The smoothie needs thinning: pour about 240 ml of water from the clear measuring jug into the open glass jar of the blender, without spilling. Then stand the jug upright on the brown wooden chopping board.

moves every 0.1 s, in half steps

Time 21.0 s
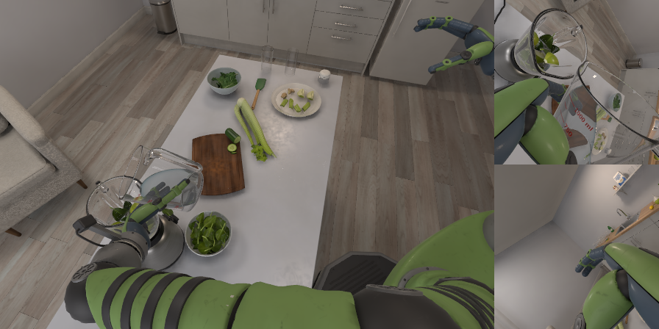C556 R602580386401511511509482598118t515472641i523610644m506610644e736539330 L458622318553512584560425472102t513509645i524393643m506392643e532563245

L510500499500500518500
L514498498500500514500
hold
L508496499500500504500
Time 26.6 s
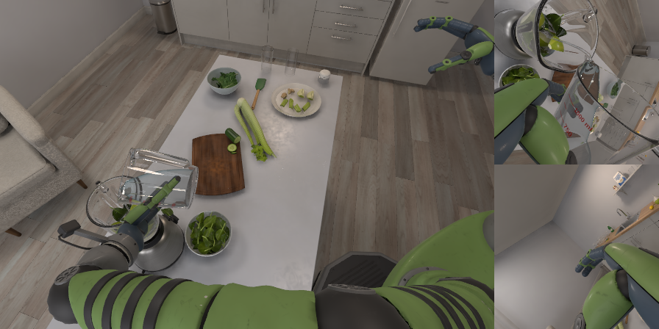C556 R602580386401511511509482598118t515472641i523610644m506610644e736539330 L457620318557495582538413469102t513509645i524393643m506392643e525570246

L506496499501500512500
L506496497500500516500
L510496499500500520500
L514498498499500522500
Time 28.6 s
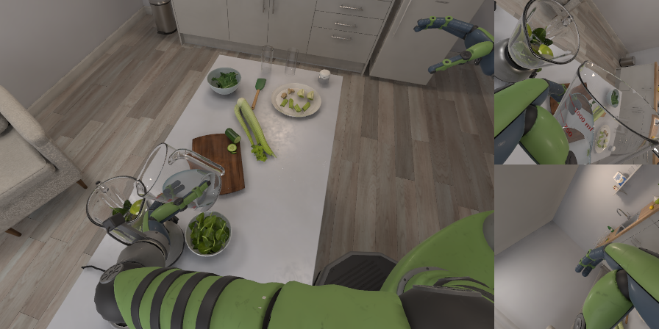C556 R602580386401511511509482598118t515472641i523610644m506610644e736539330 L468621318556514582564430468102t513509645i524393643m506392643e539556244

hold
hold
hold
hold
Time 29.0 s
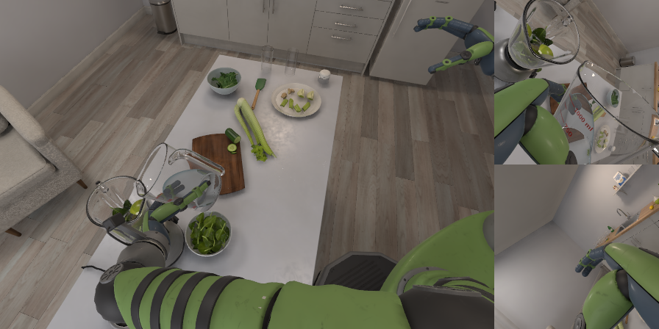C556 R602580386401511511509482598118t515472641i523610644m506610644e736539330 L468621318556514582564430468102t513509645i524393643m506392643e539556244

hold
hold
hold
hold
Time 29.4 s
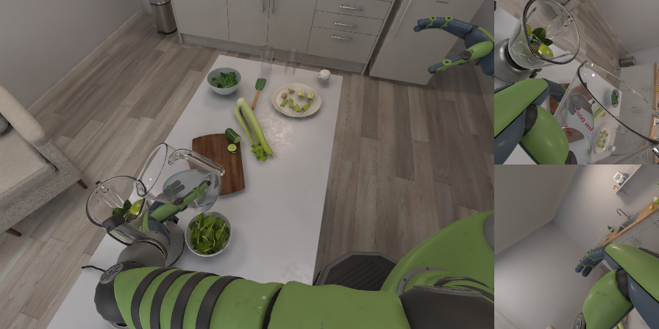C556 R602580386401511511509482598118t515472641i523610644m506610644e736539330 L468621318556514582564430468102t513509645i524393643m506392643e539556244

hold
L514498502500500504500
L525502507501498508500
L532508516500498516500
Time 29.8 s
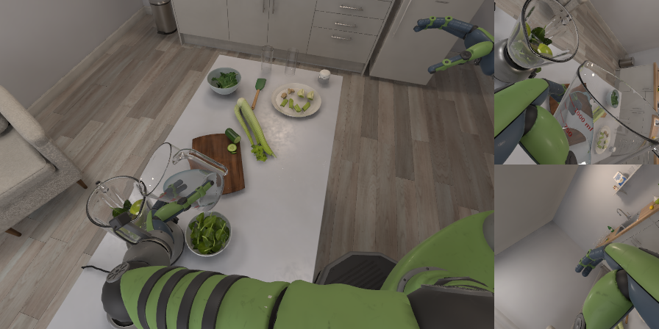C556 R602580386401511511509482598118t515472641i523610644m506610644e736539330 L470622319555515582566432468102t513509645i524393643m506392643e540555244

L533516524499500522500
L529526537500500532500
L524536545499500538500
L517544554499500542500
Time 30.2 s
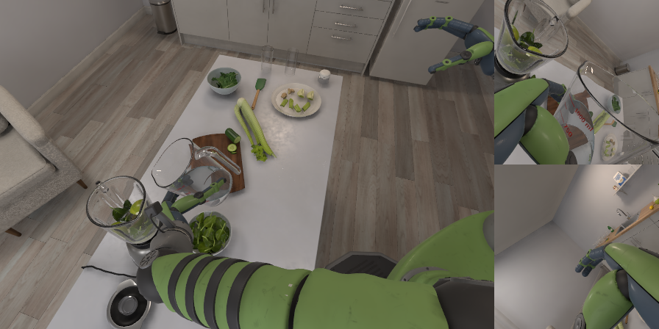C556 R602580386401511512509482598118t515472641i523610644m506610644e736539330 L474628326550526582579446469102t513509645i524393643m506392643e544553244

L512548563499500544500
L506552568499500544500e482514500
L505554572499500544500
L501558576499498542500
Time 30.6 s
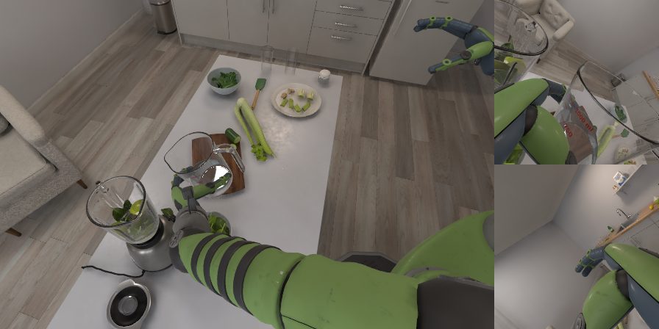C556 R602580386401511511509482598118t515472641i523610644m506610644e736540330 L475639338542539582590470469102t512509645i524393643m506392643e541554245

L498564585499498542500
L497572591501498538500
L496578593500500534500
L494584594499500526500
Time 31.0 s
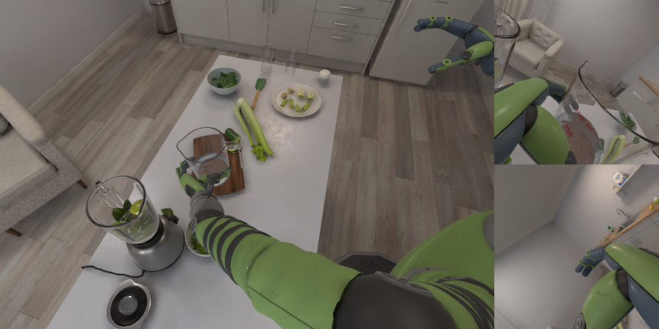C556 R602580386401511512509482598118t515472641i523610644m506610644e736540330 L473653354532548582595491469102t512509645i524393643m506393643e531563247

L492586596500500520500
L490588596
L490588594
L489588592500498502500
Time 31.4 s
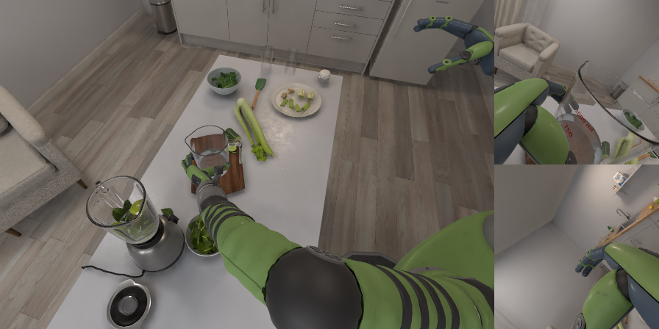C556 R602580386401511512509482598118t515472641i523610644m506610644e736540330 L471670371529550582595496469102t512509645i524393643m506393643e518577257

L489588590
L489592588e460588580
L488596582e463596577
L488600578e469602574
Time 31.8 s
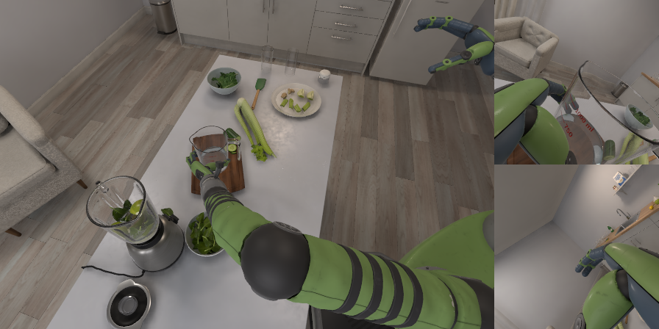C556 R602580386401511512509482598118t515472641i523610644m506610644e736539330 L469688387529550582595496469102t512509645i524393643m506393643e511593271

L487602576e475608576
L489602570e481610571
L489602558e488606562
L493590541e494590549
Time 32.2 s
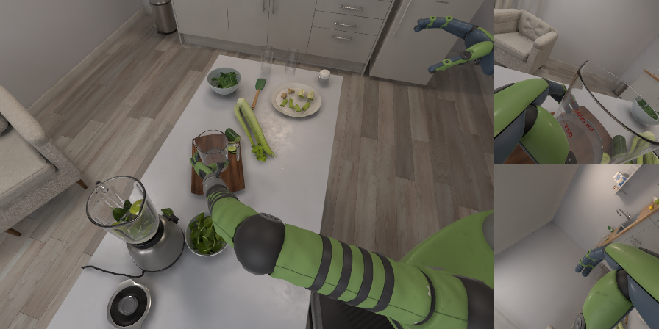C556 R602580386401511512509482598118t515472641i523610644m506610644e736539330 L467707399529550582595496469102t512509645i524393643m506393643e507612283

L497576525e497576537
L499554510e497558521
L500538502
L500524498
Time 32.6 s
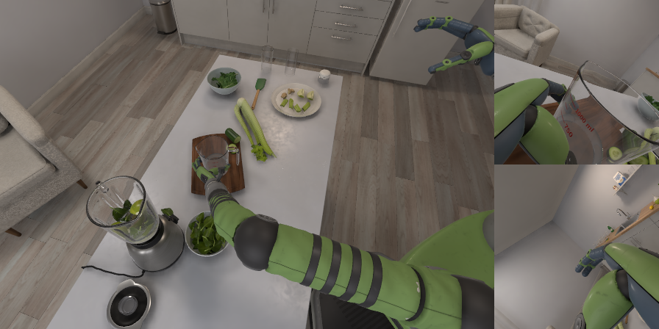C556 R602580386401511511509482598118t515472641i523610644m506610644e736539330 L467718401528550582595497469102t512509645i524393643m506393643e506623287

L500516498
hold
hold
hold
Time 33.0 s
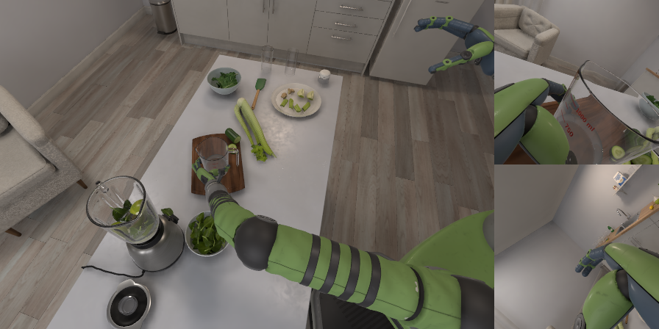C556 R602579386401511511509482598118t515472641i523610644m506610644e736539330 L466719401528550582595497469102t513510645i524393643m506393643e506626288

L502500500t501486501i499512501m500507500
Lt500499500i500501500m500501500
Lt500501500i500499500m500499500
Li500499500m500499500
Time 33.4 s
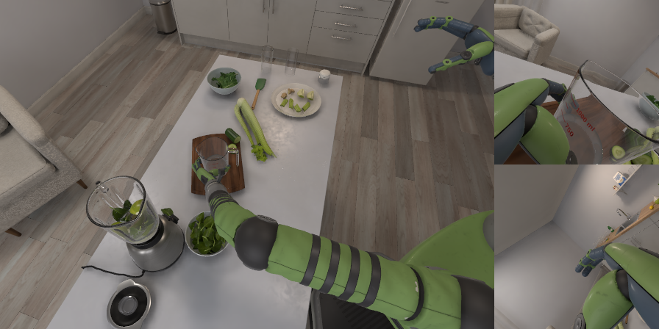C556 R602580386401511511509482598118t515472641i523610644m506610644e736539330 L466719401528550582595497469106t513512644i525391643m506391643e506626288

Lt500501501i500498500m500498500
Li500498500m500497500
Lt500513497i499493498m500493497
Lt502521493i499489495m500488494
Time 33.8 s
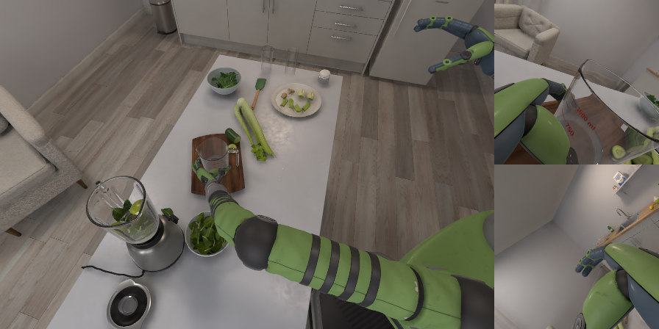C556 R602580386401511511509482598118t515472641i523610644m506610644e736539330 L466720401528550582595497469118t513519644i524386642m507386642e506626288

Lt502530486i499485491m500489492
Lt502524486i499487490m500487490
Lt501518485i499487489m500486489
Li500491492
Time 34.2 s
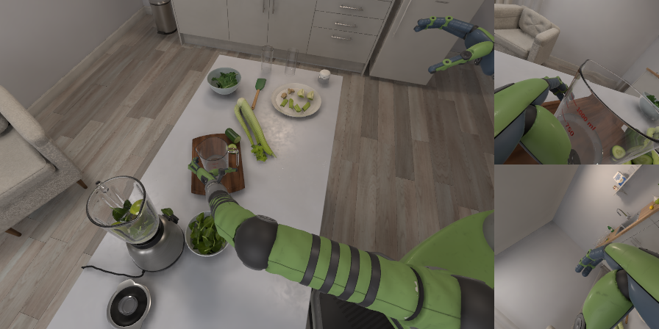C556 R602580386401511511509482598118t515472641i523610644m506610644e736539330 L466720401528550582595497469118t515549627i523369630m507369629e506626288

Lt500504495
hold
L501496494
L498492486
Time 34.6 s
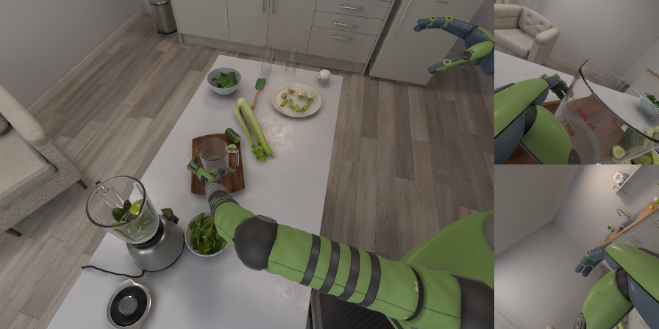C556 R602580386401511511509482598118t515472641i523610644m506610644e736539330 L466719401528550582595497469118t515551624i523366627m507366627e506626288

L495488472
L489480461
L485472445
L479458432
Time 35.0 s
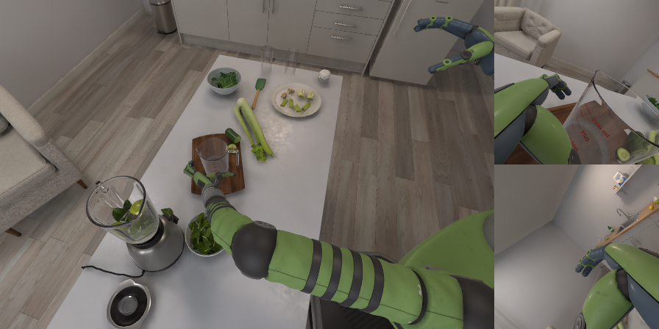C556 R602580386401511511509482598118t515472641i523610644m506610644e736539330 L464716393528550582595497470118t515551624i523366627m507366627e505622283

L478446424
L478434422e497442430
L481428426
L481424430
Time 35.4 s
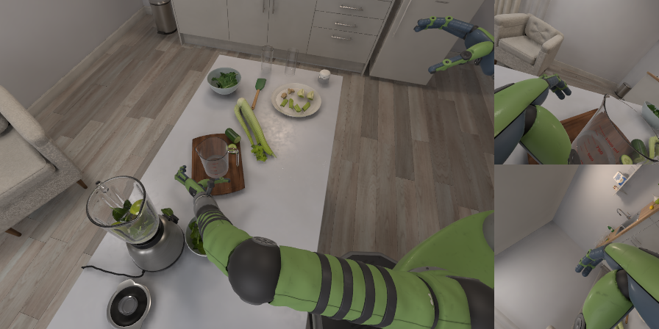C556 R602580386401511511509482598118t515472641i523610644m506610644e736539330 L460705380528550582595497470118t515551624i523366627m507366627e504612272

L482428438
L486436449
L491448463
L495460476
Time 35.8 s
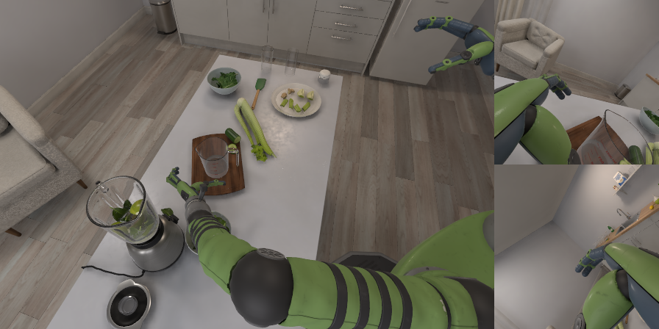C556 R602579386401511511509482598118t515472641i523610644m506610644e736539330 L457695371528550582595497470118t515551624i523366627m507366627e506602264

L496474484
L499486492
hold
hold
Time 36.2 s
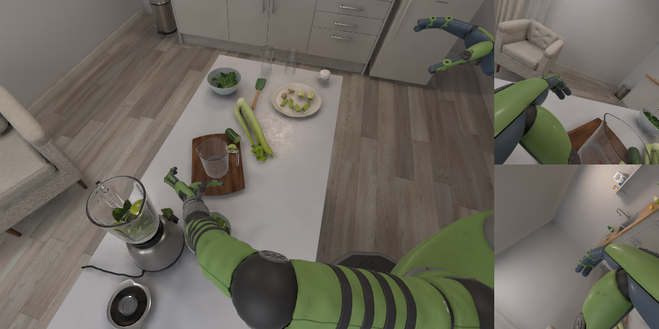C556 R602580386401511511509482598118t515472641i523610644m506610644e736539330 L456692370528550582595497469118t515551624i523366627m507366627e507600263

hold
hold
hold
hold
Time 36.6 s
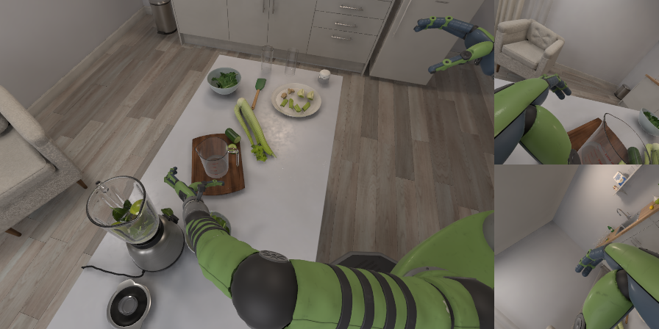C556 R602580386401511511509482598118t515472641i523610644m506610644e736539330 L456692370528550582595497469118t515551624i523366627m507366627e507600263

hold
hold
hold
hold
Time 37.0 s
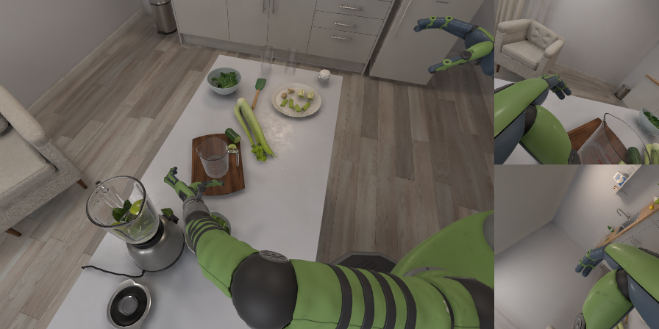C556 R602579386401511511509482598118t515472641i523610644m506610644e736539330 L456692370528550582595497469118t515551624i523366627m507366627e507600263

hold
hold
hold
hold
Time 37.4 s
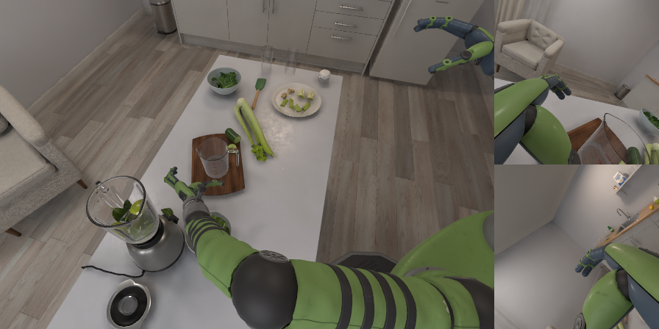C556 R602579386401511511509482598118t515472641i523610644m506610644e736539330 L456692370528550582595497469118t515551624i523366627m507366627e507600263

done
